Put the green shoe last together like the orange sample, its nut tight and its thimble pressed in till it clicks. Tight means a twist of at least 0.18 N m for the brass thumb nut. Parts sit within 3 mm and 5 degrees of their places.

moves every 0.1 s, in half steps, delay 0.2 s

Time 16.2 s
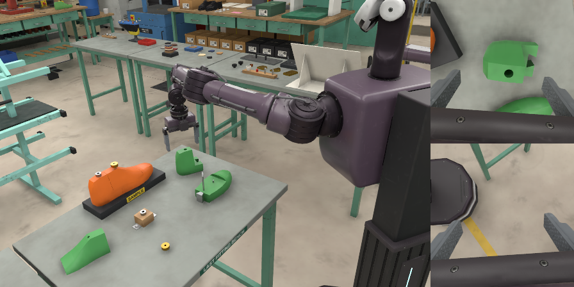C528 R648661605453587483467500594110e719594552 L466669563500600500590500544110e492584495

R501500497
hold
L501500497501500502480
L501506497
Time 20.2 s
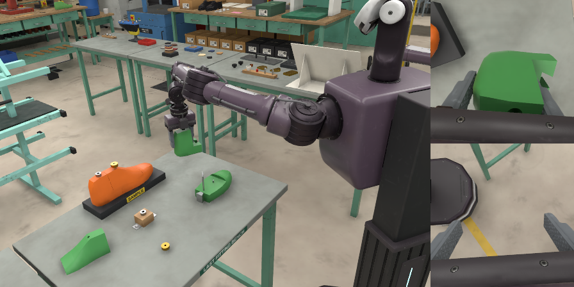C528 R648662605453587484467500594110e719594552 L466666563499600500589501545068e492582494

L503496497
hold
hold
L501496497 B497507506
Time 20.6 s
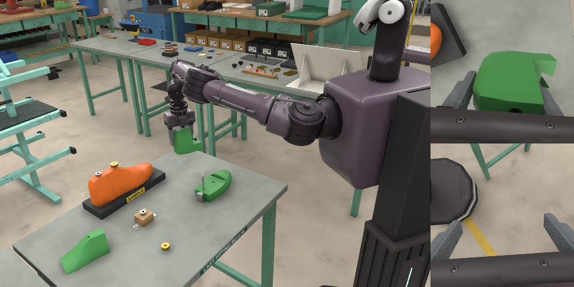C528 R648662606453587483467500594110e719594552 L466665563499600500589501545068e493582494

B493518518
R496496493500500500500 L496498493501500497500 B487530531
B482541541
B478549549
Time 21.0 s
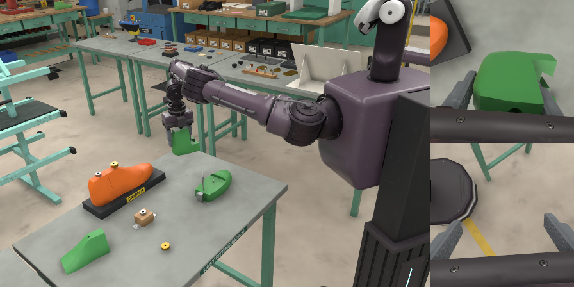C528 R643663605453586482465500594110e714594552 L462664558498600499588502547068e489582489

L499498492 B476554553
B475555555
B476553554
B478548549
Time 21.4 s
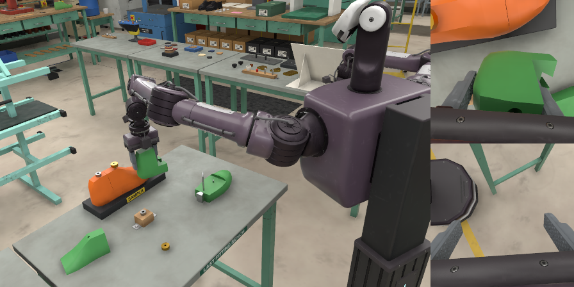C528 R605662590457587476451500587110e685594549 L433665517500600500581500559068e471582454

B481541541
B486532532
B492520521
B497508509
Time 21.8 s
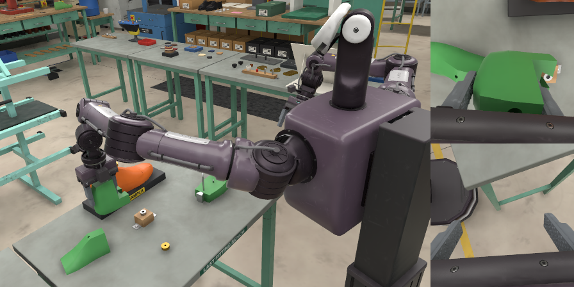C528 R573662571460587470440500580110e654594542 L412665476500600500572500569068e458582415

L506494506
hold
hold
hold
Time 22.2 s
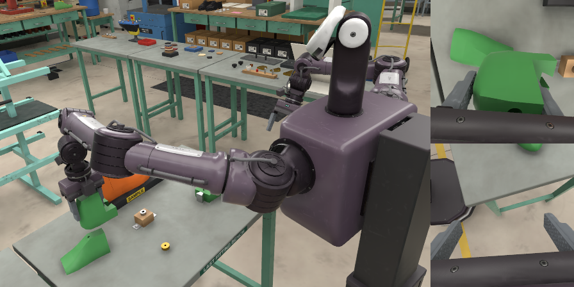C528 R562662564462587468436500577110e647594539 L406665461500600500568500573068e455582406

hold
hold
hold
hold
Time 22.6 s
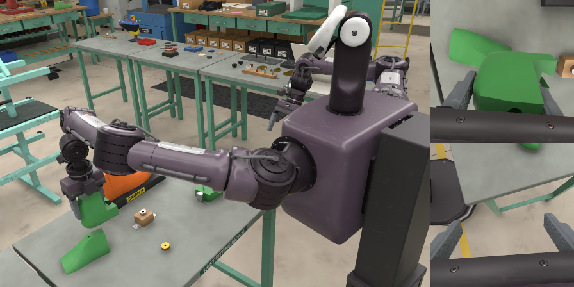C528 R562662564462587468436500577110e647594539 L406665461500600500568500573068e455582406

hold
L522476507
L543458521e507476502
L573460541500498500500e510468505
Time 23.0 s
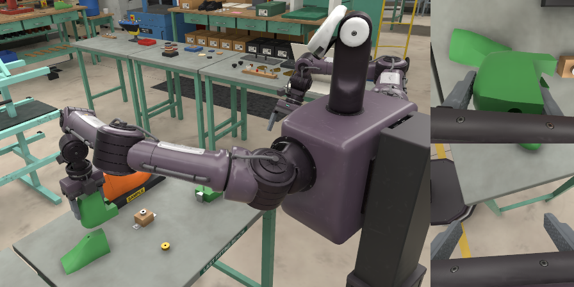C528 R562662564462587468436500577110e647594539 L406665461500600500568500573068e455582406

L598474553500496500500e511466513
L609486560500496500500e509476520
L610494562499494498500e508486529
L610498562501492497500e512480540
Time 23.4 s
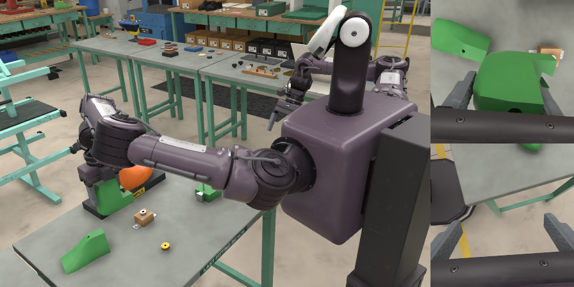C528 R562662564462587468436500577110e647594539 L421658469499600500567501574068e457576405

L610498562501492497500e514482546
L609496560502494499500e514490552
L610496562502496499500e516496560
L609496560500496500500e520498565
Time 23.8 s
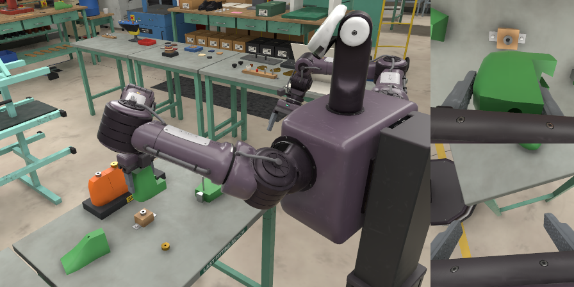C528 R562662564462587468436500577110e647594539 L442658481500600500564500577068e459572412

L602496556499496498500e523500568
L578496543e521500554
L551498527502498499500
L525498511
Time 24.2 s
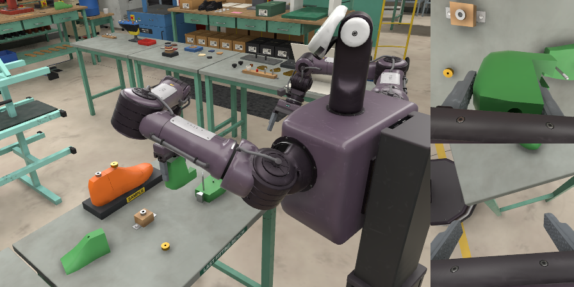C528 R562662564462587468436500577110e647595539 L468657497500600499560501580068e464571425

hold
hold
L499496496
hold
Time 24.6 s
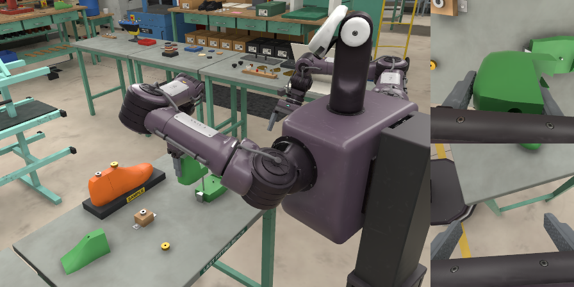C528 R562662564462587468436500577110e647594539 L476658501500600500560500580068e465571429

hold
L499496496
L496496495
hold
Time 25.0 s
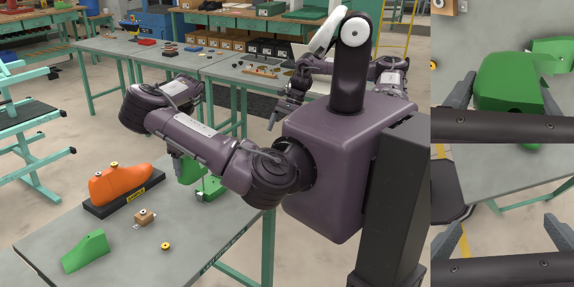C528 R562662565462587468436500577110e647594539 L475658501500600500560500580068e465571429

hold
hold
L501514497
L501538497
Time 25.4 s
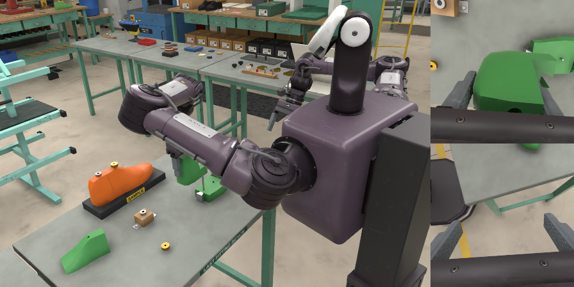C528 R562662564462587468436500577110e647594539 L475658501500600500560500580068e465571429

L501566496
L499580498e496536520
L501570497
L501546497
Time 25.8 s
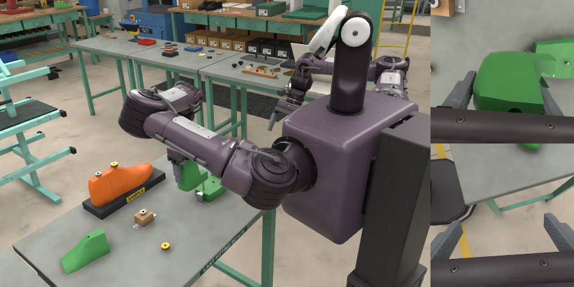C528 R562662564462587468436500577110e647594539 L475666501500600500560500580068e464575430

L501522496
hold
hold
hold
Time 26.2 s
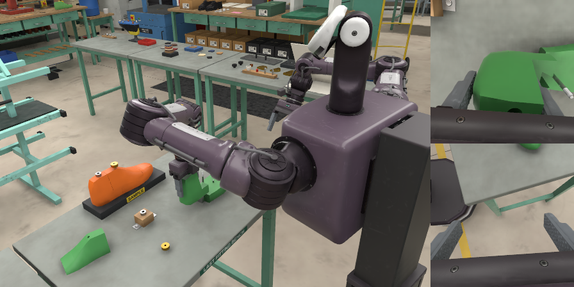C528 R562662565462587468436500577110e647594539 L475678501500600500560500580068e463580432

hold
L501498497
L501502497
L501506497
L499506496
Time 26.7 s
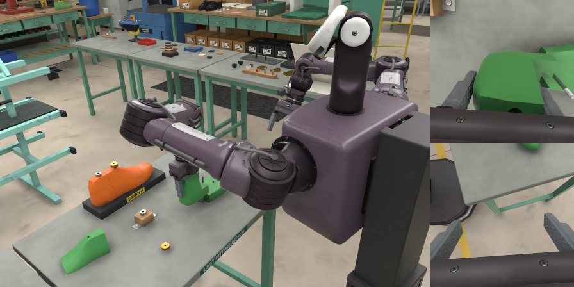C528 R562662565462587468436500577110e647594539 L475678501500600500560500580068e463581432

L501506496
L501508496
L501508497
L499508498
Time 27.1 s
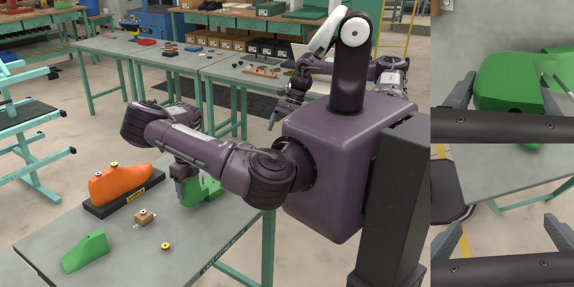C528 R562662564462587468436500577110e647594539 L475681501500600500560500580068e463582433

L499508498
L501506497
L501506496
L501508496
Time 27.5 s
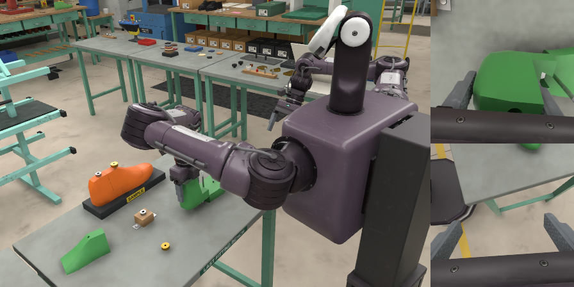C528 R562662564462587468436500577110e647594539 L475683501500600500560500580068e463583433

L501508497e497522503
L501506497e498524505
L499508496
L499508496
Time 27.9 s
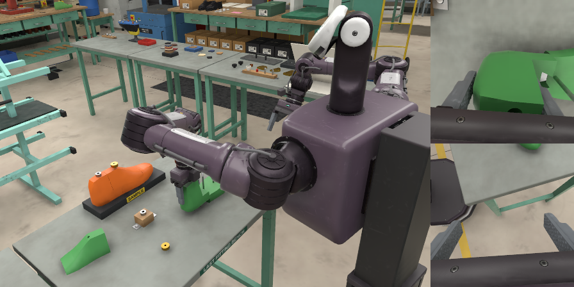C528 R562662564462587468436500577110e647594539 L475685501500600500560500580068e463586433

L501506497
L501506497
L501508496
L499508496
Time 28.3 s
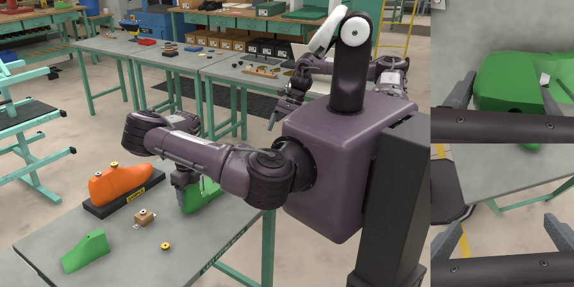C528 R562662564462587468436500577110e647594539 L475688501500600500560500580068e462588434

hold
hold
L501500497500500500522
hold
hold
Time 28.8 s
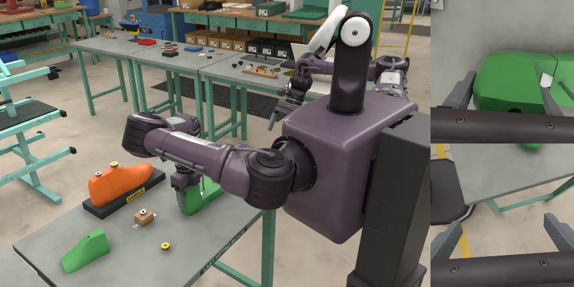C528 R562662564462587468436500577110e647594539 L475689501500600500560500580068e462589434

hold
hold
hold
L499494496
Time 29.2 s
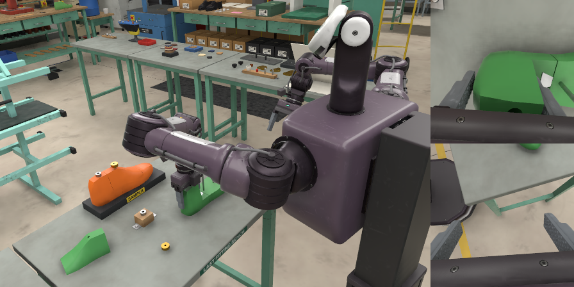C528 R562662564462587468436500577110e647594539 L475690501499600500560501580079e462589434

L499478496
L499456498
L499426496500504500500
L498408494500512500500e506448487
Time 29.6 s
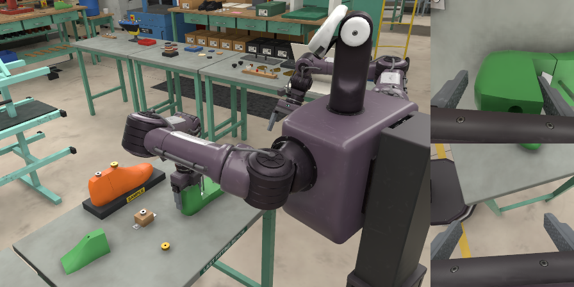C528 R562662564462587468436500577110e647594539 L475688501500600500560500580090e462588434

L490422491500536500500
L480448484500562500500
L469474477499580498500
L459492472499592498500
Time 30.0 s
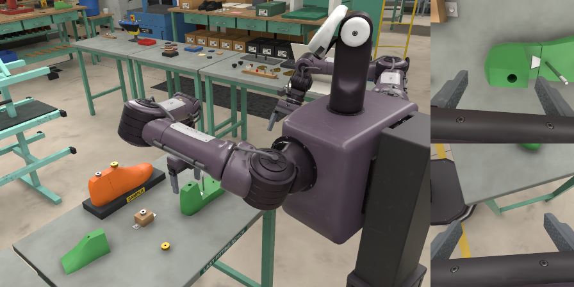C528 R562662564462587468436500577110e647594539 L475672500500600500566500575090e463579430

L453500467500598500500e499480479
L450498464501598502500e501476478
L449498462501598502500e500480477
L447498463500598500500e494498477
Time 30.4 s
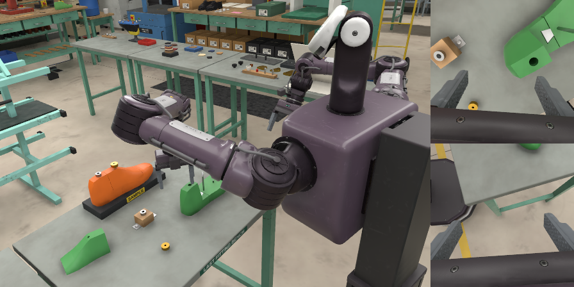C528 R562662564462587468436500577110e647594539 L466668495501600500599499512090e462574424

L447498463500598500500e492504477
L447500463500598500500e490508478
L447500463500600500500e490508478
L447500463500600500500e491512480
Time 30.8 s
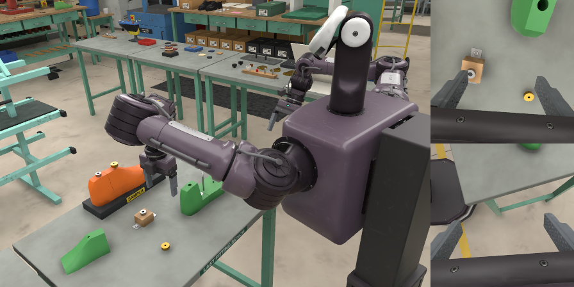C528 R562662564462587468436500577110e647595539 L454668487500600500581500441090e461572417

L448498465501598502500e494508481
L450500464501598502500e494508483
L447498463500600500500e495510485
L447500463500600500500e495510487
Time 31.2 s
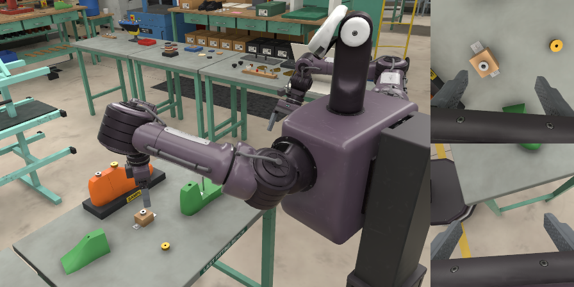C528 R562662564462587468436500577110e647594539 L442668480500600500518500402090e459573411

L448498465500598500500e496508489
L450498464501598502500e497506492
L449500462501598502500e496512493
L448498465500598500500e496512495
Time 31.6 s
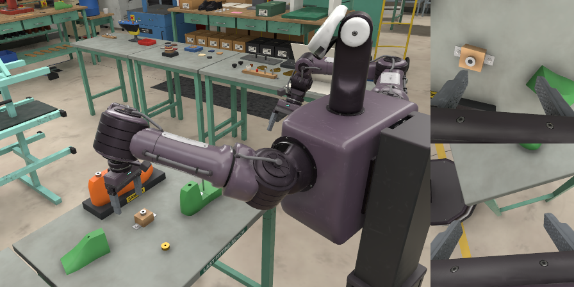C528 R562662564462587468436500577110e647594539 L430668472500600500446500416090e457575406

L448498465500598500500e496510501
L450500464500600500500e498508505
L450500466500600500500e498508507
L453504467500598500500e496516508
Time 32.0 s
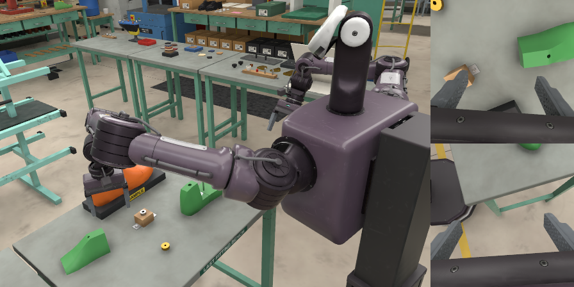C528 R562662564462587468436500577110e647594539 L419668465500600500403500476090e457577403

L461526471500596500500e496520512
L468548475500590500500e494530515
L480548484501568502500e494530513
L488538489501542502500
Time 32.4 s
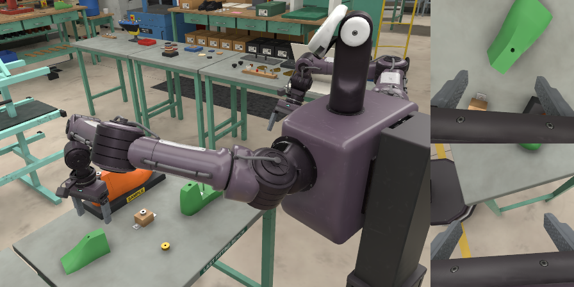C528 R562662564462587468436500577110e647594539 L409669459500600500408500540090e456580404

L496520495500520500500
L501504497500506500500
hold
hold
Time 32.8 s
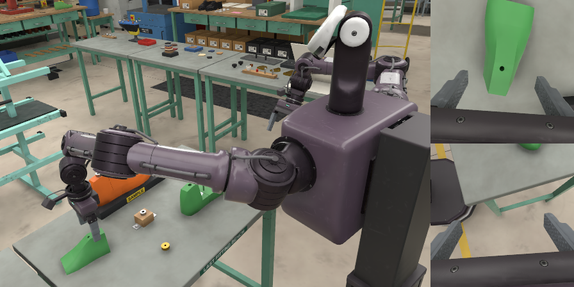C528 R562662564462587468436500577110e647594539 L405679455500600500435500576090e455584405

hold
hold
L504500499
hold
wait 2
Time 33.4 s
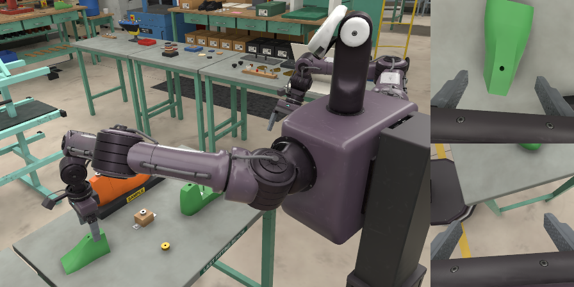C528 R562662564462587468436500577110e647594539 L405679456500600500435500576090e455584405

L503510497500500500503
L503522497
L501526497
L501524497
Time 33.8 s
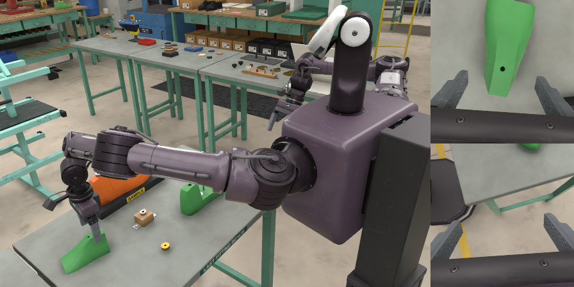C528 R562662564462587468436500577110e647594539 L405681455500600500435500576090e455584405

L503524497500500500503e497524510
L502524499501500502495e497526510
L501526497
L503526497
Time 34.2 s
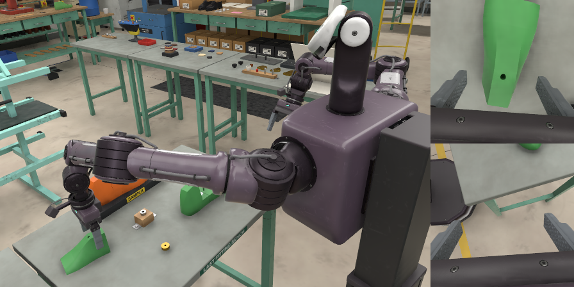C528 R562662564462587468436500577110e647594539 L405687455500600500435500576093e454588406

L502526499500500500505
L502526499
L502524499
L501524497
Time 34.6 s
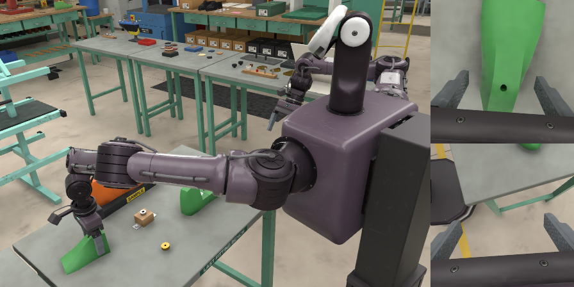C528 R562662564462587468436500577110e647594539 L405692455500600500435500576088e454592407

L501518497
L504514499
L502506499
hold
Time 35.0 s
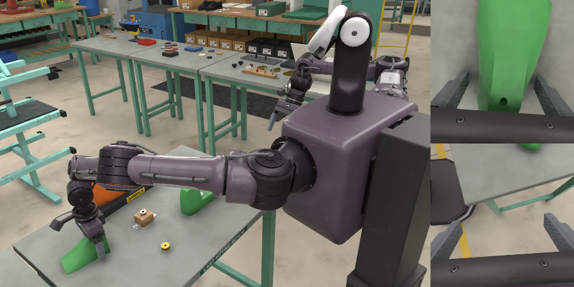C528 R562662564462587468436500577110e647594539 L405698455500600500435500576088e454594408

hold
hold
L501498497500500500462
hold
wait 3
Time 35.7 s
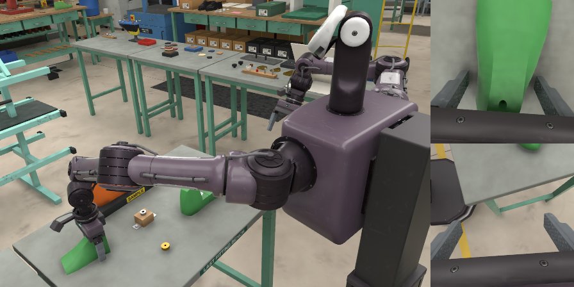C528 R562662564462587468436500577110e647594539 L405699455500600500435500576087e454595408

hold
hold
hold
L506482500502496499500
L512462504502488499500
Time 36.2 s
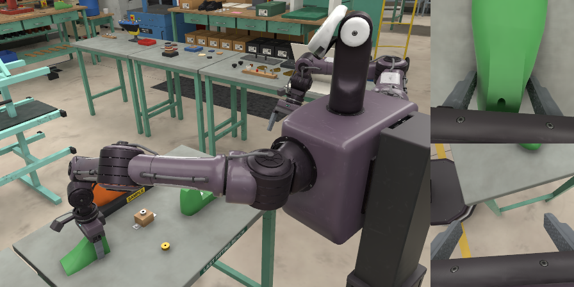C528 R562662564462587468436500577110e647594539 L405699455500600499436500576067e454595408

L525432517501470502500
L544410529498448501500
L561400543500430500500
L572402549500418500500
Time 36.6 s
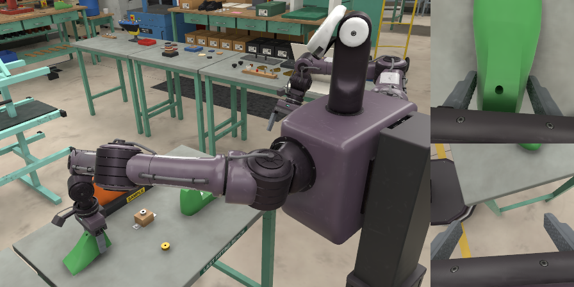C528 R562662564462587468436500577110e647594539 L407691457500600500427500568066e454591405

L577408552500414500500e507462514
L578418554500412500500e512452528
L578444554499412498500e513458538
L578470554499412498500e512472542
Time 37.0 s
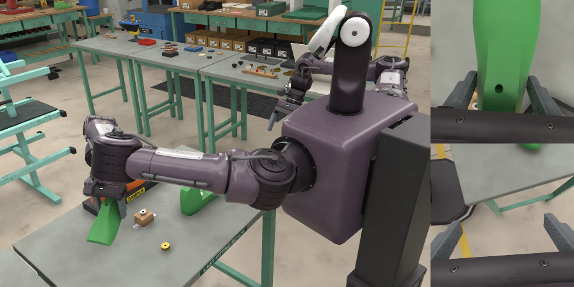C528 R562662564462587468436500577110e647594539 L422671467500600500401500516067e455584403

L575488553498412501500e512480547
L575494553500412500500e510488549
L575498553500412500500e513488551
L576498550500412500500e514494554
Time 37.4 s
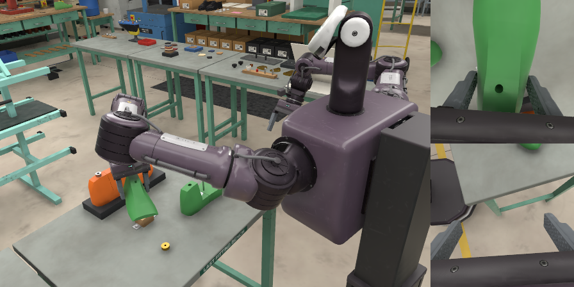C528 R562662564462587468436500577110e647594539 L438663480500600500413500450067e457577410

L577496552500412500500e519490555
L575496553499412498500e522492558
L574496551499412498500e525490561
L574498549500412500500e526494559
